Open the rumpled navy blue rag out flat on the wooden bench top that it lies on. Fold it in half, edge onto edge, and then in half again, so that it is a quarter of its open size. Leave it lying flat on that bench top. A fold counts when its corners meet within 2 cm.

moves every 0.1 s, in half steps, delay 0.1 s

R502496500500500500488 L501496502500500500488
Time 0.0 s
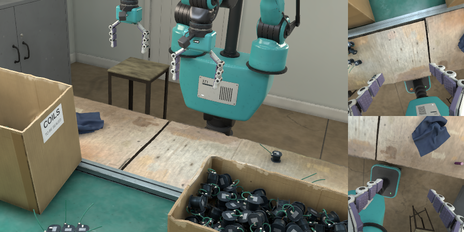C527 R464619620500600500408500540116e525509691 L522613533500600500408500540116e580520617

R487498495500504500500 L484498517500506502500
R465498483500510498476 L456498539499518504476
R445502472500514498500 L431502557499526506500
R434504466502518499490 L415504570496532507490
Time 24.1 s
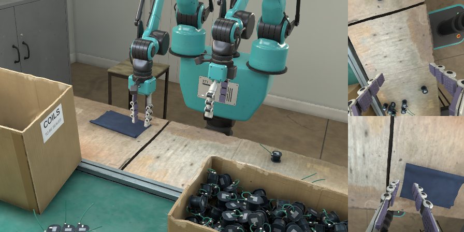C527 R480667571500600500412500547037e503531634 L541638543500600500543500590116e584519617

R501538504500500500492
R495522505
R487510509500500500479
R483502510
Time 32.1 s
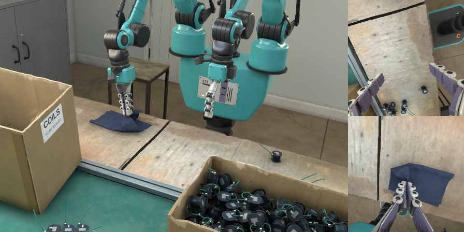C527 R468662578513599493413515547002e493529642 L541638543500600500543500590116e584519617

R552552473511500523500
R535548484507500514514
R523530489504500507500
R518510492501500502525
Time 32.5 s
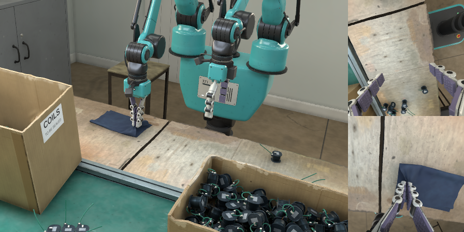C527 R476671573501600499412501548008e500533633 L541638542500600500543500590116e584519617

R523498491
R527492490500500500508
R530484487
R526474486
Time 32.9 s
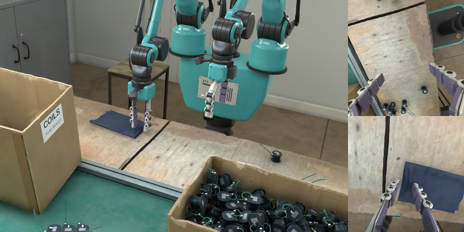C527 R480671572500600500412500547037e502534631 L541638543500600500543500590116e584519617

R514460485
R501450486
R492442484
R489440485
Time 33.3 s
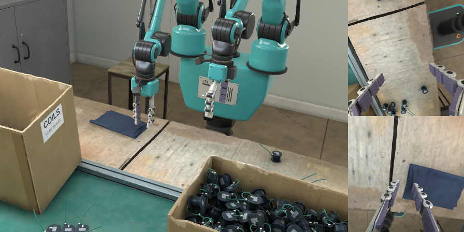C527 R482665569500600500412500548037e504532633 L541638543500600500543500590116e584519617

R490454489
hold
hold
hold
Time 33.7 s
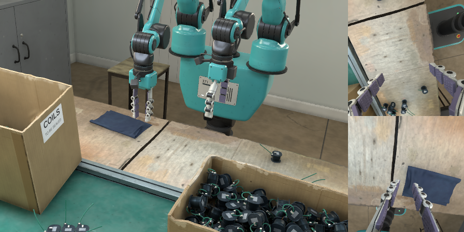C527 R481659567500600500412500547037e505528637 L541638543500600500543500590116e584519617

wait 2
R501520513503500505500
R501542523506500510500
R502562527505500512500
R501564521504500509500
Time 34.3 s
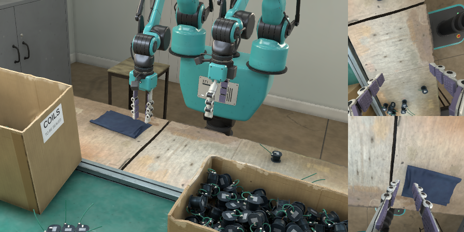C527 R481661568498600501412498547037e505529635 L541638543500600500543500590116e584519617

R501558513
R500548508501500502492
R494530507
R487514509500500500480
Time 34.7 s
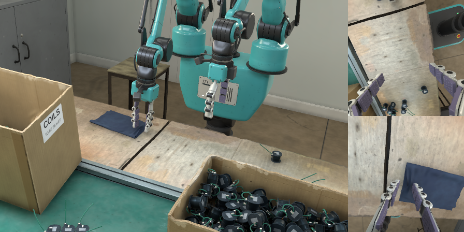C527 R481672571494600503412493547037e504535629 L541638543500600500543500590116e584519617

R483506512
R479508511502500500474
R481508510
R488508507
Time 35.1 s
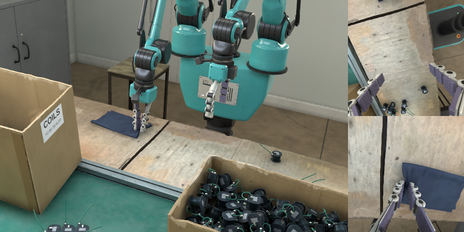C527 R479673572494600503412494547006e502536629 L541638543500600500543500590116e584519617

R490508506
R492506506
R493498504498500500500
R493488504499500498500
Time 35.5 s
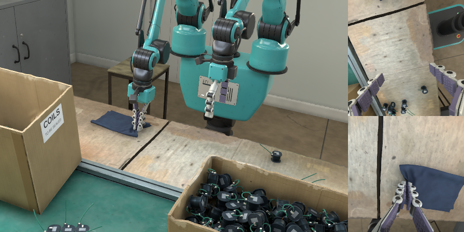C527 R477673573494600504412493547002e502536629 L541638543500600500543500590116e584519617

R490476506495500495500
R490466506494500490500
R487460509491500486500
R485462511492500484500
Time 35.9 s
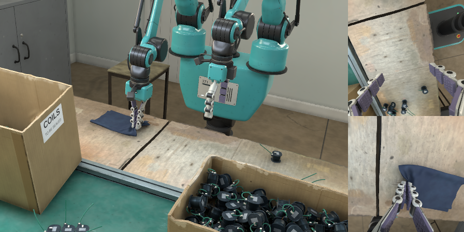C527 R476671574497600502412496547002e501534631 L541638542500600500543500590116e584519617

R487472509493500486500
hold
hold
hold
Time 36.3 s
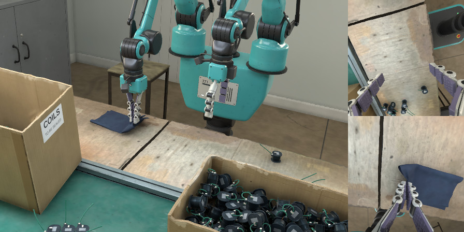C527 R474667575504600498412505547002e498531636 L541638543500600500543500590116e584519617

hold
hold
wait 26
R483480510494500490500
R464464522489500479500
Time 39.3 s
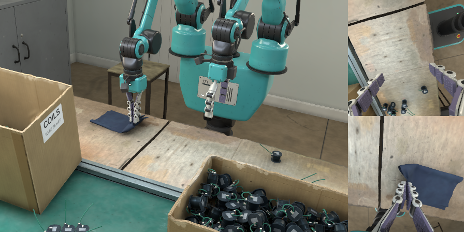C527 R474666575505600498412505547002e498531636 L541638543500600500543500590116e584519617

R440460535483500469500
R426466544481500467500
R418484548481500469500
R418500548482500471500
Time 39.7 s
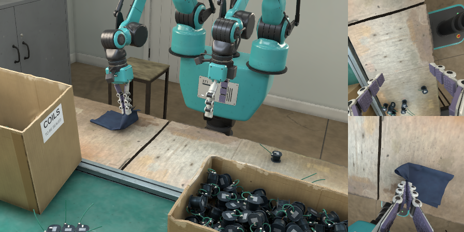C527 R464661580521597489414523546002e492529642 L541638543500600500543500590116e584519617

R426516544486500474500
R435526538491500479500
R447532530493500486500
R461532524496500491500
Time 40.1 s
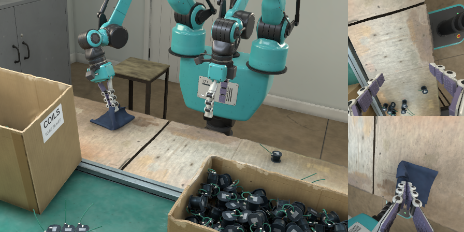C527 R452664587534592482419539544002e480533646 L540638543500600500543500590116e584519617

R477522517
R490510508499500498500
R497502503
hold
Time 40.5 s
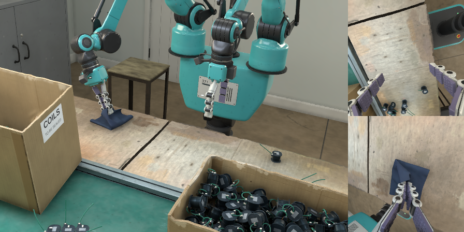C527 R448668590537591480420542543002e474538646 L540638543500600500543500590116e584519617

hold
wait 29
R490500514503500505500
R481504526505500512500
R479510528510500519500
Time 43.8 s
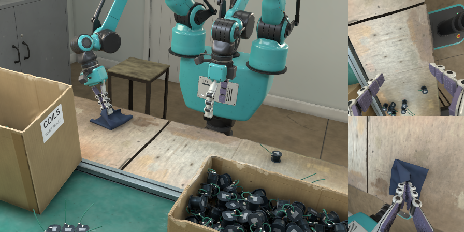C527 R447668590536591481420541543002e473538646 L540638543500600500543500590116e584519617

R483514519514500526512
R492512508517500533500
R497506503520500536500
R495500505518500535500
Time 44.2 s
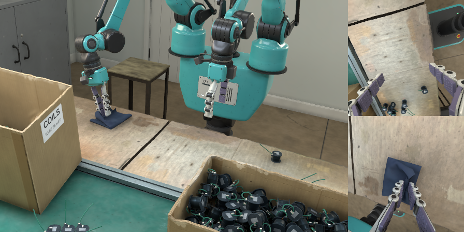C527 R444671593523597488415526546014e475537645 L540638543500600500543500590116e584519617

R487498509515500532500
R481498512512500526500
R476494515510496519509
R476474515507480514500
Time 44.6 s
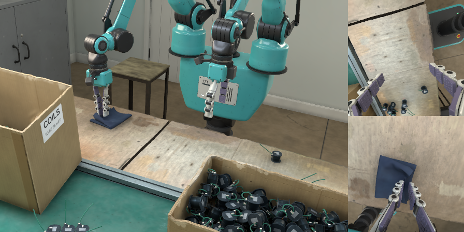C527 R442671595506600497412507547014e480535643 L541638543500600500543500590116e584519617

R476454513503460511512
R485444511502436509500
R494446507501418504500
R501452502501406502500
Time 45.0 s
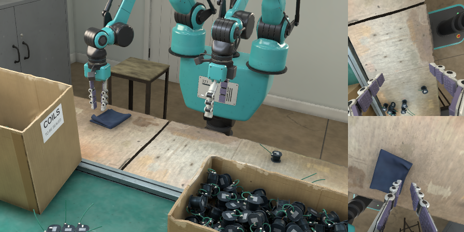C527 R438665596501600500403501525026e483531646 L541638543500600500543500590116e584519617

R509458496500402502503
R516462494500402500500
R525466490500402500500
R534472486500400500500
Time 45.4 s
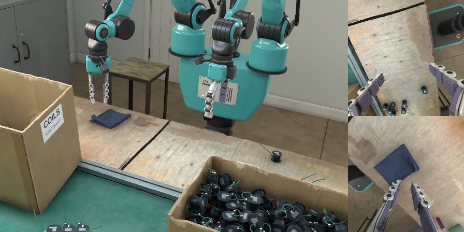C527 R439659596500600500404500471029e487527649 L541638543500600500543500590116e584519617

R542476479500400500500
R551482475500402500500
R558488473500410500500
R544492480498436500500
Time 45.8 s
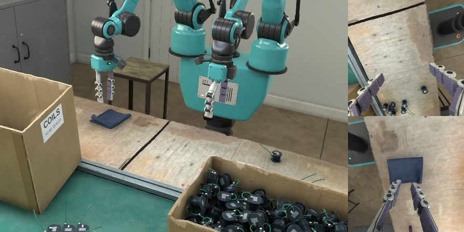C527 R446655592500600501435500424029e491525650 L541638543500600500543500590116e584519617

R527494490498464500500
hold
hold
R502498500
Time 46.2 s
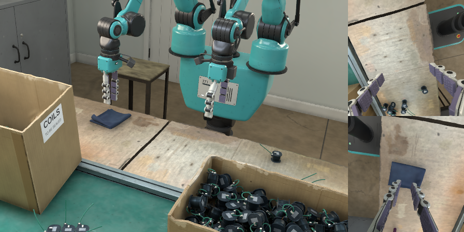C527 R450655590500600500453500412029e494524649 L541638543500600500543500590116e584519617

hold
R507512498
R516538494
R521562491
R519576490
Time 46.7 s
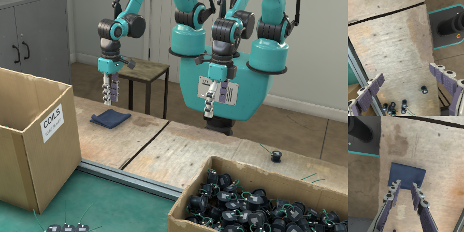C527 R451657590500600500453500412029e493525648 L541638543500600500543500590116e584519617

R509570496500500500516
R495552505
R480534514500500500539
R466520521
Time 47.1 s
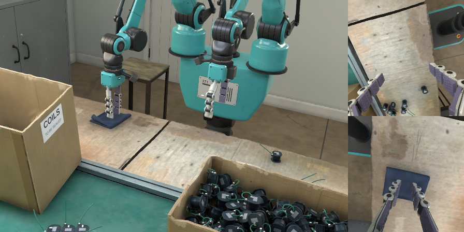C527 R453669589500600500453500412029e489532640 L541638542500600500543500590116e584519617

R459514525500500500540
R457514525500500500524
R457504525500500500519
R459488525
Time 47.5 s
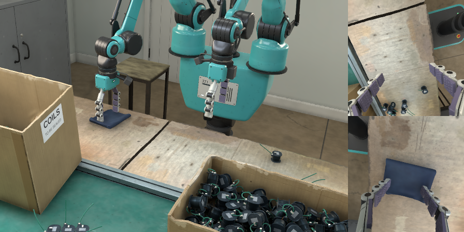C527 R447673592500600500453500412089e484535640 L541638543500600500543500590116e584519617

R466462521500500500509
R483436512
R502416500501500502506
R521406491
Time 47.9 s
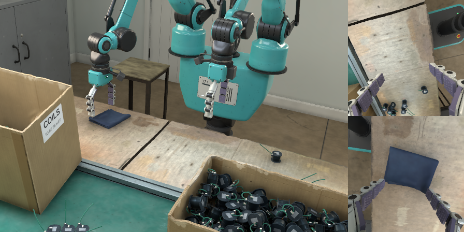C527 R441669595501600500453500412108e483532644 L540638543500600500543500590116e584519617

R542404479
R558408471
R558428471
R542454481498500500500
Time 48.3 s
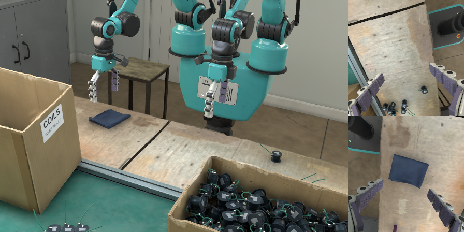C527 R446654593500600501453500412114e492524650 L541638543500600500543500590116e584519617

hold
hold
hold
hold
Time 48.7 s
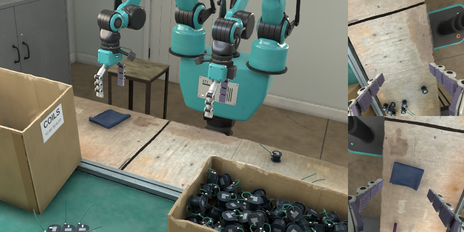C527 R451648590500600500453500412114e497521653 L541638543500600500543500590116e584519617

hold
hold
hold
hold
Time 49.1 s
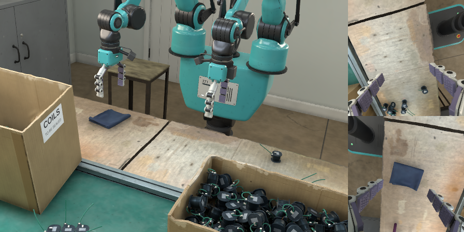C527 R451648590500600500453500412114e497521653 L541638543500600500543500590116e584519617

hold
hold
hold
hold
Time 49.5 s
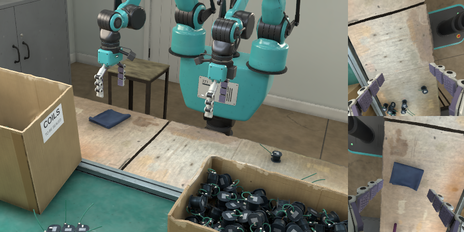C527 R451648590500600500453500412114e497521653 L541638543500600500543500590116e584519617

done
